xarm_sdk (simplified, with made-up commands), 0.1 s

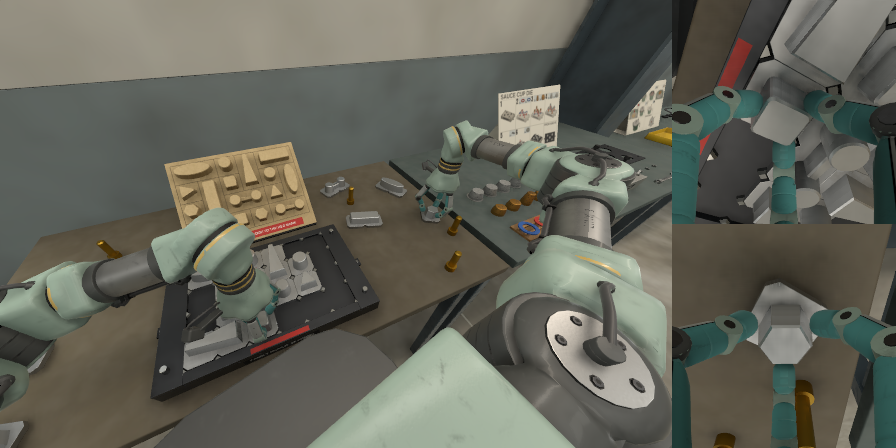R 404 -641 9, 0 0 -100, -67 -74 0, 42, tips 0 -29 146, 25 14 146, -24 14 147. L 348 -25 32, 1 0 -100, 64 77 0, 33, tips 0 24 145, 21 -12 145, -22 -12 146. Base. Camera 94 -49 493, 61 -40 -69, -55 -84 0
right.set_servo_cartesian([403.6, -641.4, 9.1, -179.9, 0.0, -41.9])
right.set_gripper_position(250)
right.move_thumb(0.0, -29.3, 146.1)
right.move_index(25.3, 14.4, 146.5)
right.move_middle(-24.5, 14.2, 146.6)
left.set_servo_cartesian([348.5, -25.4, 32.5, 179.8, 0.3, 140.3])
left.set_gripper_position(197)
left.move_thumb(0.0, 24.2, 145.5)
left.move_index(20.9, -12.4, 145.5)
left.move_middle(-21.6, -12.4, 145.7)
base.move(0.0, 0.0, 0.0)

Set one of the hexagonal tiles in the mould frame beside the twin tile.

right.set_servo_cartesian([403.8, -642.0, 8.4, -179.9, 0.0, -41.9])
right.set_gripper_position(238)
right.move_thumb(0.0, -25.9, 146.1)
right.move_index(21.9, 12.4, 146.4)
right.move_middle(-21.1, 12.2, 146.7)
left.set_servo_cartesian([348.5, -25.3, 31.3, 179.8, 0.2, 140.3])
left.set_gripper_position(110)
left.move_thumb(0.0, 3.7, 135.0)
left.move_index(-4.3, 2.3, 129.6)
left.move_middle(3.6, 4.9, 128.3)
base.move(0.0, -0.1, 0.0)
